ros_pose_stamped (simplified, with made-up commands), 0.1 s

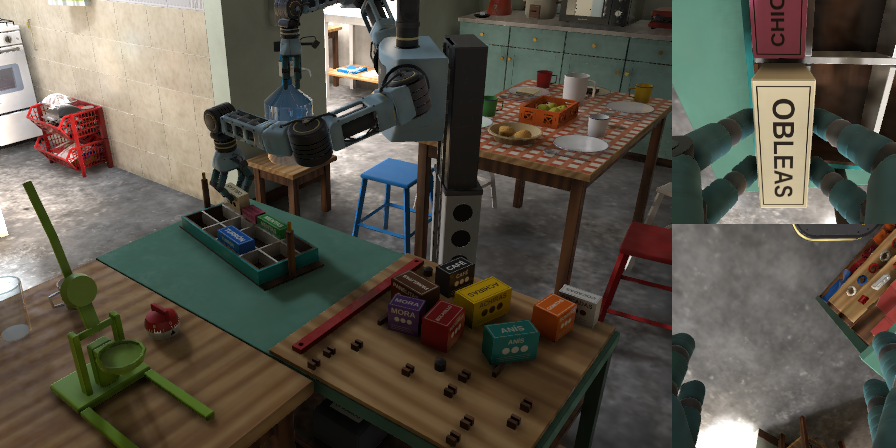R 385 -261 305, 0 0 -100, 0 100 0, 112, tips 19 -66 131, 19 66 131, -19 66 131, -19 -66 131. L 536 139 95, -5 -11 -99, 79 61 -10, 27, tips 19 21 130, 19 -22 131, -19 -22 130, -19 22 130. Base. Camera 257 1709 779, 0 -89 -45, -100 1 -2
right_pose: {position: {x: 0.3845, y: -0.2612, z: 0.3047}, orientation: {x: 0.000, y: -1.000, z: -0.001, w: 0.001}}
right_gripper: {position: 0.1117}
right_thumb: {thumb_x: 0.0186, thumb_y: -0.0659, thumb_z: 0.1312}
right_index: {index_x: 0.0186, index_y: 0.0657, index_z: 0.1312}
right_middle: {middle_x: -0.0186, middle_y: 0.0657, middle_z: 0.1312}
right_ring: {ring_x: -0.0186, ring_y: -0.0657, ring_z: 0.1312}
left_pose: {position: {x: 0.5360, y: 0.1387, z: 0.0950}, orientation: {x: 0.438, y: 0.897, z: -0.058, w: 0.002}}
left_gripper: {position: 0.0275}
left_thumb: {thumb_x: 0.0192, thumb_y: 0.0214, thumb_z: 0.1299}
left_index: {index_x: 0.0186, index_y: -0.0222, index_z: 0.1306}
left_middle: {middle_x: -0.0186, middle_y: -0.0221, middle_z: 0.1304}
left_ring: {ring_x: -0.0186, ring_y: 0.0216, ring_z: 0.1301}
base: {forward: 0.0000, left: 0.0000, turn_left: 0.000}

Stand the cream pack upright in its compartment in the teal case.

right_pose: {position: {x: 0.3849, y: -0.2612, z: 0.3044}, orientation: {x: 0.000, y: -1.000, z: -0.001, w: 0.001}}
left_pose: {position: {x: 0.5327, y: 0.1325, z: 0.0794}, orientation: {x: 0.435, y: 0.901, z: -0.005, w: 0.000}}
left_gripper: {position: 0.0125}
left_thumb: {thumb_x: 0.0193, thumb_y: 0.0084, thumb_z: 0.1259}
left_index: {index_x: 0.0166, index_y: 0.0019, index_z: 0.1206}
left_middle: {middle_x: -0.0206, middle_y: 0.0008, middle_z: 0.1214}
left_ring: {ring_x: -0.0206, ring_y: -0.0004, ring_z: 0.1211}
base: {forward: -0.0001, left: 0.0001, turn_left: 0.000}
